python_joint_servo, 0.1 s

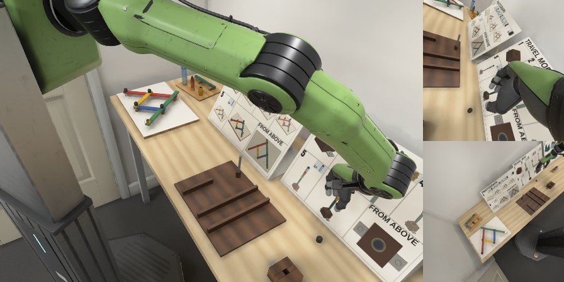R joints -58 86 53 53 63, 248 -640 179, 0 0 -100, 89 46 0, 31, tips 15 24 124, 24 70 125, 6 70 125, -10 40 66. Torso joints 834. Base. Camera -314 -624 755, 66 40 -64, 51 -86 0
arm.servo_j([-1.008, 1.496, 0.925, 0.932, 1.098])
arm.gripper.move(0.031)
arm.move_thumb(0.015, 0.024, 0.124)
arm.move_index(0.024, 0.070, 0.125)
arm.move_middle(0.006, 0.070, 0.125)
arm.move_ring(-0.010, 0.040, 0.066)
torso.move(0.834)
base.move(0.000, 0.000, 0.000)

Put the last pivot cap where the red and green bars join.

arm.servo_j([-1.008, 1.493, 0.930, 0.923, 1.095])
arm.move_middle(0.006, 0.069, 0.125)
arm.move_ring(-0.010, 0.040, 0.065)
